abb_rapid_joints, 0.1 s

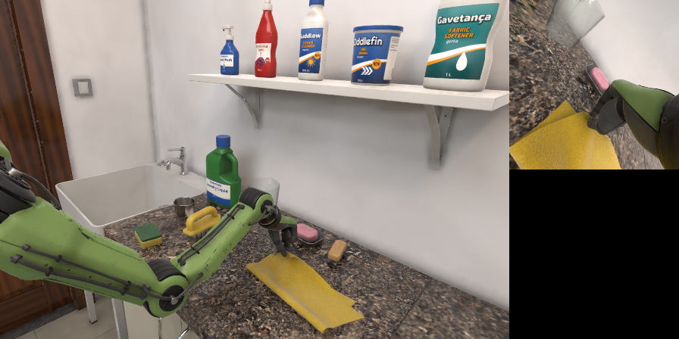R joints 38 4 80 -77 -19, 682 -213 46, 9 -25 -96, 98 21 3, 0, tips 16 40 123, 17 54 124, 7 45 63, -10 43 55. Torso joints 701. Camera 73 -683 564, 67 67 -33, 71 -70 2
MoveAbsJ [38.2,4.2,80.0,-77.1,-18.6], vmax, fine, tool0;
g_MoveTo 0.0;
Set_thumb [15.8,39.6,123.3];
Set_index [16.6,54.4,124.0];
Set_middle [6.7,44.6,62.6];
Set_ring [-10.2,43.4,55.3];
Set_torso [701.1];

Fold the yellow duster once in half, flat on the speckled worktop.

MoveAbsJ [35.0,2.3,84.5,-77.6,-22.6], vmax, fine, tool0;
Set_thumb [15.9,43.9,122.1];
Set_index [17.5,51.2,122.9];
Set_middle [6.7,44.6,63.6];
Set_ring [-10.3,43.4,56.4];
